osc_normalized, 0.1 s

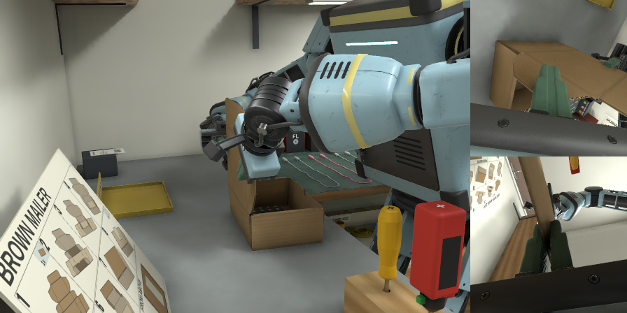R 403 -167 1004, 14 99 0, -99 14 0, 6. L 464 71 1005, -6 -74 -67, -5 -67 74, 0. Base. Camera 753 798 1230, -34 -91 -24, -93 36 -3

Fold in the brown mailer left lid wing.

[0.000, 0.000, 0.000, 0.000, 0.000, 0.000, 0.91, -0.042, 0.004, 0.003, 0.000, 0.000, 0.000, 0.99, 0.000, 0.000, 0.000]
